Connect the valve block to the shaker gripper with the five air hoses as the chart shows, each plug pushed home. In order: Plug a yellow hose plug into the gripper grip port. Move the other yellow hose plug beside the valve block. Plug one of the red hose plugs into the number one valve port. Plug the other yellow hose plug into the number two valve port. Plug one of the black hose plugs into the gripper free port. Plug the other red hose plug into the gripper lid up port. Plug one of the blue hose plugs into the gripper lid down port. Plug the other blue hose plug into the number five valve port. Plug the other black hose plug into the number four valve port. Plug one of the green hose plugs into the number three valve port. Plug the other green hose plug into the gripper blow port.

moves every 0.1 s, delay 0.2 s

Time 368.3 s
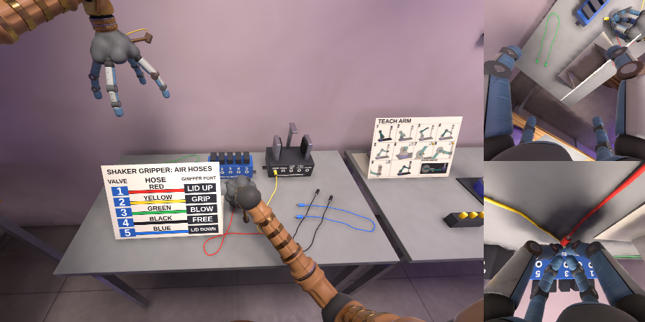C544 R495683398483571569419450532014t500483679i516500678m500516679r483500679e572673277 L411575411500600500600500503196t500610679i610500679m500390679r390500679e369532320

R501502499
R501502499
R501502499
R501502499
R501502499
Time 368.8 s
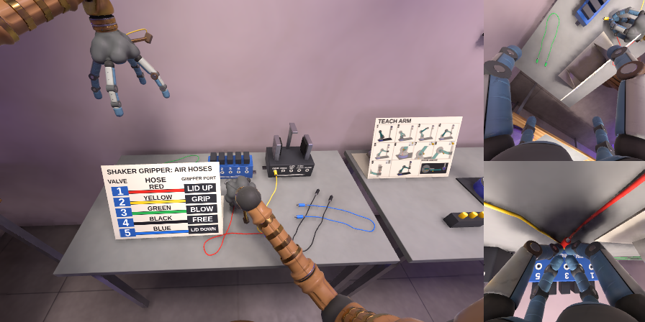C544 R495685398483571569419450532014t500483679i516500678m500516679r483500679e571673276 L411575411500600500600500503196t500610679i610500679m500390679r390500679e369532320

R501502499
hold
Ri501500501
hold
Ri502499501
R501500498
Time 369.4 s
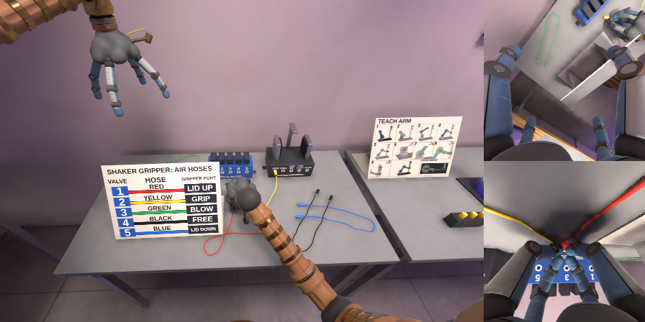C544 R495686398483571569419450532014t500483679i516501678m500516679r483500679e571674276 L411575411500600500600500503196t500610679i610500679m500390679r390500679e369532320

R502500496t500501501
R502500495500499500500i502498501
R502500494500498500500
R503500493
R503500492500499500500t500499500
